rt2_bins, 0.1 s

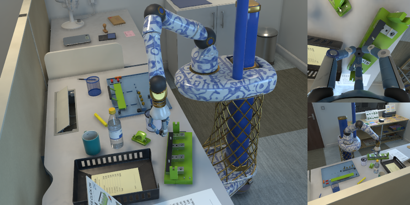R 381 327 122, -1 1 -100, -93 36 1, 18, tips 0 -16 146, 15 8 146, -16 9 146. Base. Camera 635 1588 1106, -15 -83 -54, -97 22 -6

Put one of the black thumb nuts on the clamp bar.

0 128 148 127 128 128 157 249 128 128 128 127 128 128 128 128 128 128 128 128
